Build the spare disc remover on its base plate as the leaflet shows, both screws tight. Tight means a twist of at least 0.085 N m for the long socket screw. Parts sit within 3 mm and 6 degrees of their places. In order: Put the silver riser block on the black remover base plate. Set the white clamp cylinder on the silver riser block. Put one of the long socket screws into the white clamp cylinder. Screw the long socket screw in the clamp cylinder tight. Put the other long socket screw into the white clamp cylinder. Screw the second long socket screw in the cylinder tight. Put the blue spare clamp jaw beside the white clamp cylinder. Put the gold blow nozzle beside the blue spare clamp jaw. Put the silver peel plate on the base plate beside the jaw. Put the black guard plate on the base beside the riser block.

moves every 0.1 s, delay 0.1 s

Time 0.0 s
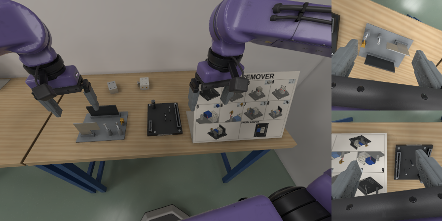C549 R532580321498600501404499473094e606530282 L435582318499600502403499475094e402520241

hold
R503500500
R507499501e506507501
R516498502500501500500e513514501
R525497505500502500500e519522501
R535496507500503500500e525530500
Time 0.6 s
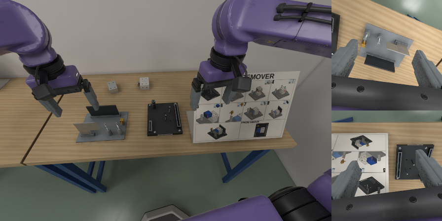C549 R535580322498600501403498474094e610534282 L435583318499600502403499475094e402520241

R544496508500503500500e528537499
R551495508500503500500e529543497
R555494507500504499500e528546496
R558495507500504499500e524546494
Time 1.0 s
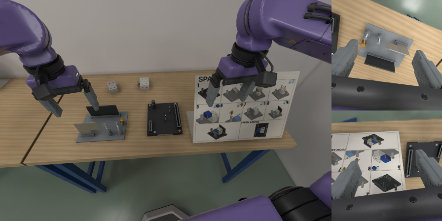C549 R548579324498600501403498477094e617544282 L435583318499600502403499475094e402521241

R558495508500504499500e520543493
R559496509500504499500e516536490
R549497509500504499500
R532498506
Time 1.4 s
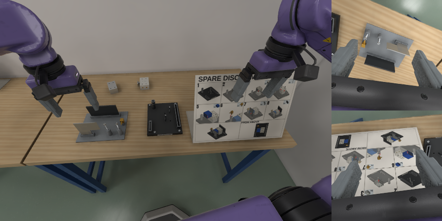C549 R569577327497600501402498482094e626562278 L435582318499600502403499475094e402520241

hold
hold
hold
hold
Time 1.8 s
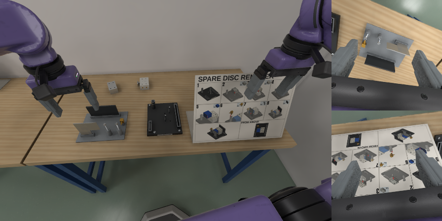C549 R575576328498600501401498484094e627563278 L435583318499600502403499475094e402520241

hold
B504500496
B516500487
B532499474
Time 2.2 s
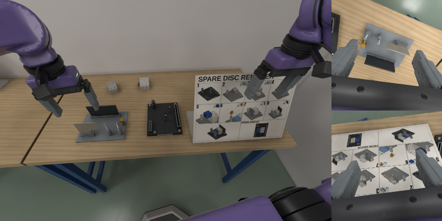C549 R575576328498600501401499484094e627563278 L435582318499600502403499475094e402521242

B546498461
L500503507 B556498453
B562497449
L502500501 B563497449
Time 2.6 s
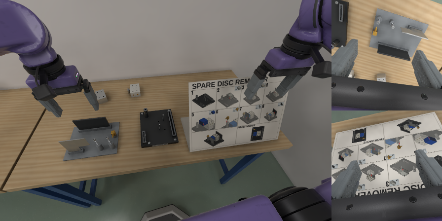C549 R575576328499600501401499484094e627563278 L435583318499600502403499475094e402520246

B558497451
B548498461
L500499498 B535499472
B519500486
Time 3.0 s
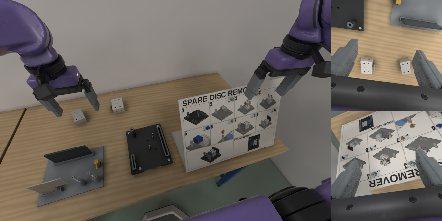C549 R575577328498600501401499484094e627562277 L435583318499600501403499475094e402520242

L499498495
hold
hold
hold
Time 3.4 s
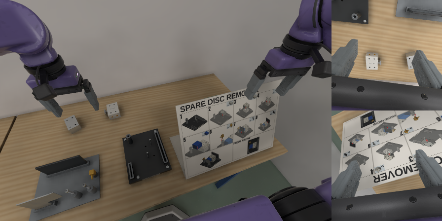C549 R575576328498600501401499484094e627563278 L435582318499600502403499475094e402521242

hold
hold
hold
hold
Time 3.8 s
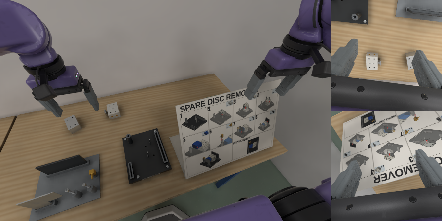C549 R575577328498600501401499484094e627563277 L435583318499600501403499475094e402520241

hold
hold
L497503503500499500476
L492505504500498500500
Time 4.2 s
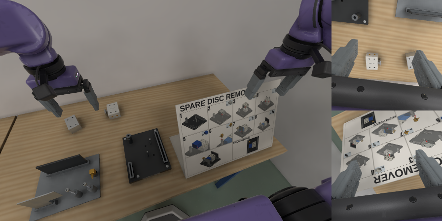C549 R575576328498600501401499484094e627563277 L435583318499600502403499475094e402521241

L485510508500496500500
L479514512500495500500
L471519517500493500500
L466523521500491500500
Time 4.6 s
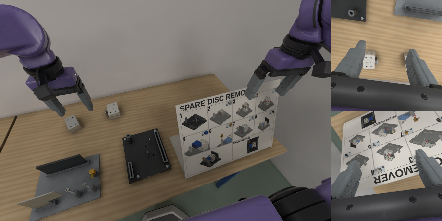C549 R575576328498600501401499484094e627563278 L430586321499600501404499471070e401522244

L463526524500490500500
L462528525500489500500e492516518
L463529525500489500500e492517519
L463529525501489500500e492518519
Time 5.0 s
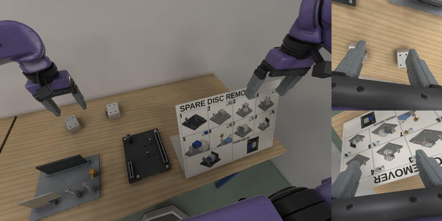C549 R575576328498600501401499484094e627563278 L418595328499600501408499460070e398527250

L461529525501489501500e494518519
L460529524501489501500
L459529523500489501500
L460530522500489500500
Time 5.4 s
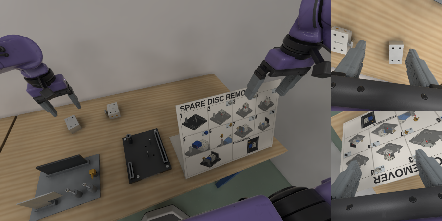C549 R575576328498600501401499484094e627563278 L405605336499600501414499448070e396534256

L462532521500489500500
L465534520501489500500
L472538517
L478541515e496527517
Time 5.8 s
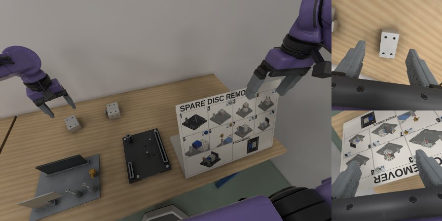C549 R575576328498600501401499484094e627563277 L392616343499600500422499438070e396542264

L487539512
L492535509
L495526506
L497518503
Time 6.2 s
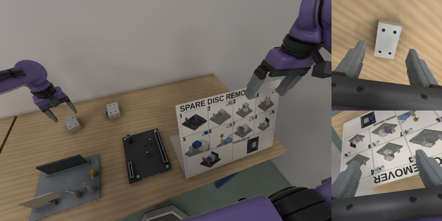C549 R575576328498600501401499484094e627563277 L387629347499600500423499436070e395549268

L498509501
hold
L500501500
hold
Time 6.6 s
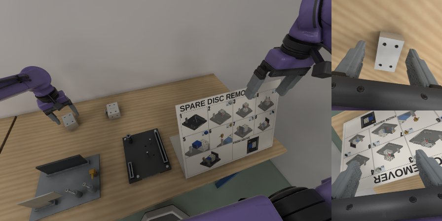C549 R575576328498600501401499484094e627563278 L387632348499600501423499437070e395550269

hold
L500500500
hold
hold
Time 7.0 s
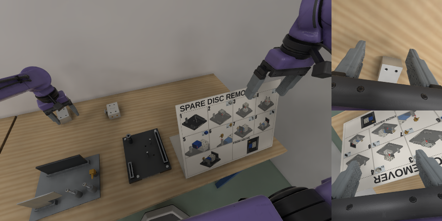C549 R575576328498600501401499484094e627563278 L387632348499600501423499437070e395550269

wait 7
L496500503501500501500
L491500507
L483501512503501503500
L477502516504501504500
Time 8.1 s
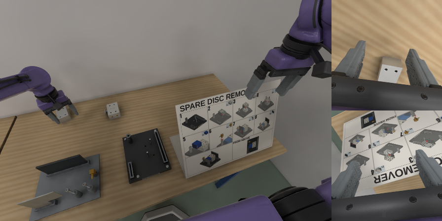C549 R575576328498600501401499484094e627563278 L384632350497600502423499437070e395552270

L469504521506502505500
L464505525507502506500
L464505526508502506500
L468504525507502505500
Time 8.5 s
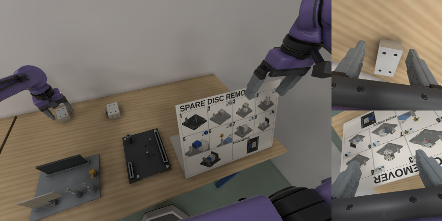C549 R575576328498600501401499484094e627563278 L373634357491599509421499438070e397558274

L476502520505502504500
L483501514504501503500
L491500508
L496500503
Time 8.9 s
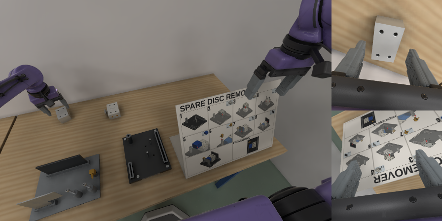C549 R575576328498600501401499484094e627563277 L366634362488598514420499439070e399564277

hold
hold
hold
L500503501
L500507501
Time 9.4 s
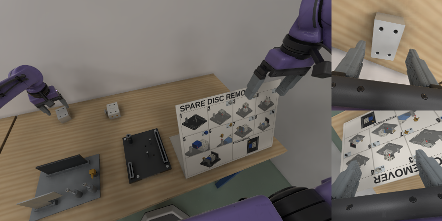C549 R575576328498600501401499484094e627563278 L366634363488598514420499439070e399564278

L501513502500501500500
L502518502
L502521502
L501521501
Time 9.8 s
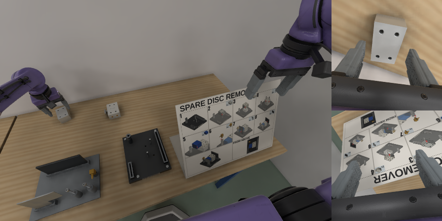C549 R575576328498600501401499484094e627563278 L366638363488598515420499440070e399566279

L501517501
L501513501
hold
L500503500
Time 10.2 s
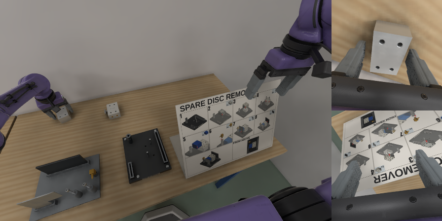C549 R575576328498600501401499484094e627563278 L367645363488598514420499440070e400571280

hold
hold
hold
L500500500500500500460
L500500500500500500460
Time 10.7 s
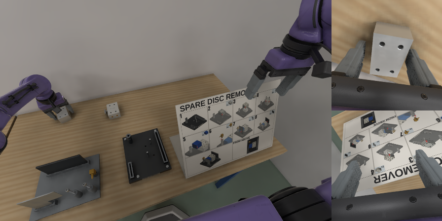C549 R575576328498600501401499484094e627563278 L367645363488598515420499440061e400571280

L500500500500500500460
L501500500500500500490
L500500500500500500490
L500500500500500500490
L500500500
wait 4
L501496500
L501490499
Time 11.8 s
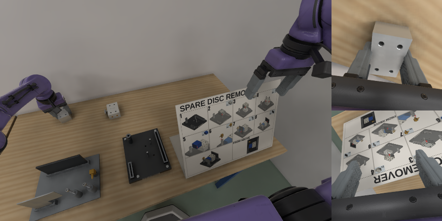C549 R575576328498600501401499484094e627563278 L367645364488598515420499440048e400570280

L502480497
L505471495e492476488
L512463491500501500500e489468484
L520461488
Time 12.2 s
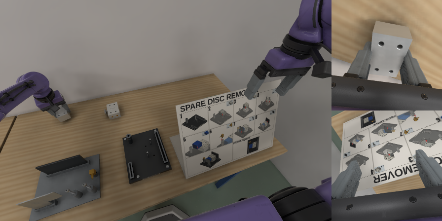C549 R575576328499600501401499484094e627563277 L368639362488598515420499440048e398564277

L530464485500502500500
L538470482500503500500
L543474479500504500500
L546476477500504499500
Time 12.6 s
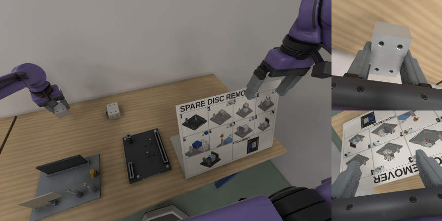C549 R575577328499600501401499484094e627563277 L378628358488598516418499442048e396549269

L549479478500504499500
L551484480499504499500
L553490480499505500500e508477488
L553495479499505500500e508480490
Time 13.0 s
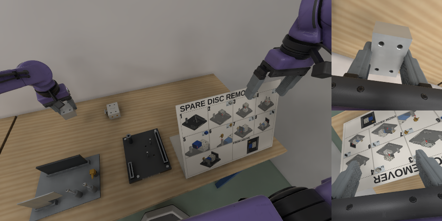C549 R575577328499600501401499484094e627563278 L394622351489598516416499446048e398539264

L554498478500505500500e509482491
L553499478500504499500
L553500476500504499500
L553499475499504500500
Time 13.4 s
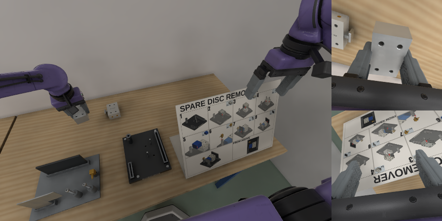C549 R575576328499600501401499484094e627562277 L412621344490598517413499451048e401532260

L553499474499505500500
L554498475500505500500e517484496
L554497476500505499500e517486497
L554496478500504499500e519487499
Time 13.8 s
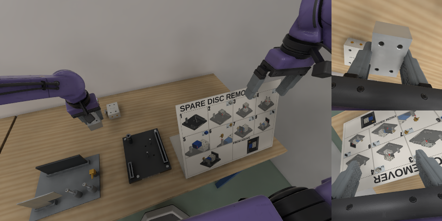C549 R575576328499600501401499484094e627562277 L430621336490598517410499455048e407527259

L554497479500504500500e524488502
L555499480500504500500
L556500480500505500500
L555499479500505500500
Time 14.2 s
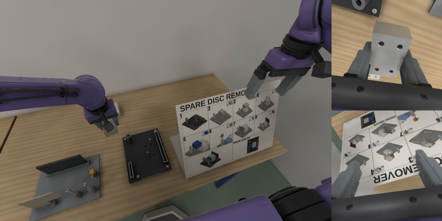C549 R575576328499600501401499484094e627562277 L448620329491598518409499460048e416522260

L554499479500505500500
L552499478500504499500e528494504
L551502479500504499500e527496505
L549505480500504499500
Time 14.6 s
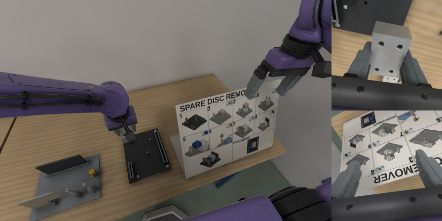C549 R575576328499600501401499484094e627562278 L466621322492598518406499465048e426519261

L541509483
L533510485
L523509489
L516507492
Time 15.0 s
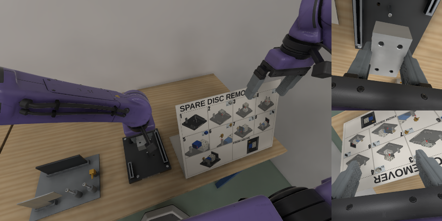C549 R575577328498600501401499484094e627563277 L480624317493598519405499467048e435519263

L508504495
hold
hold
L500499500
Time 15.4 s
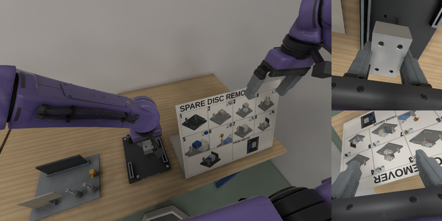C549 R575576328498600501401499484094e627563277 L483626315493598519405500467048e438519263

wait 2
L499500500
L498501500
L498503500
L499505501499500500500
L500505501
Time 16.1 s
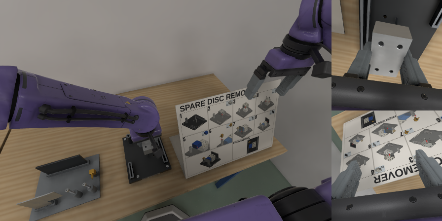C549 R575576328498600501401499484094e627563277 L483626315493598519405500467048e438520264

L500505501
L499503500
L499502500
L499501500
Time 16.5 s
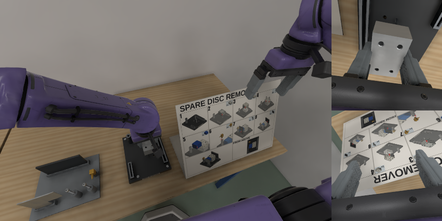C549 R575576328498600501401499484094e627563277 L483628316493598518405499467048e438520265

hold
hold
hold
hold
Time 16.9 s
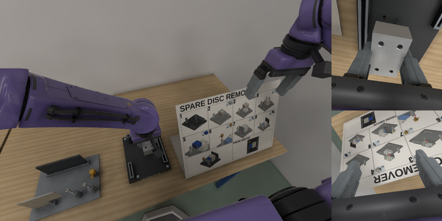C549 R575576328498600501401499484094e627563277 L483629316493598518405499467048e438521265

L500499499
L501500498
L502501498
L502502499
hold
L500501500
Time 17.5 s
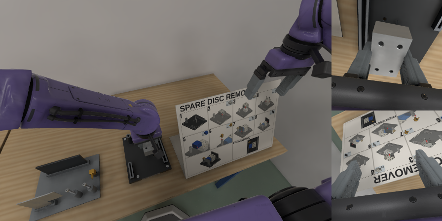C549 R575576328498600501401499484094e627563277 L483630316493598518405499467048e439521265

L499501499
L499502499
hold
L500501501e499502503
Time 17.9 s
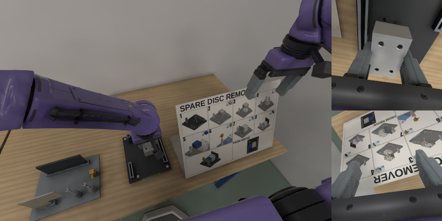C549 R575576328498600501401499484094e627563278 L483631316493598518405499468048e439521265

L500501500e498502503
L499501500
hold
L499500500
